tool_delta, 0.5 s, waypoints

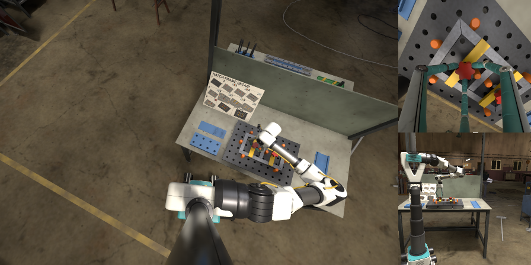R 403 1115 332, 0 100 1, 96 0 -27, 38, tips 0 -25 198, 23 14 199, -22 13 199. Base. Camera 2043, -1 93 36, 100 1 0

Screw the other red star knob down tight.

R501500500500500500516t500489500i509505500m489506500 B500500500
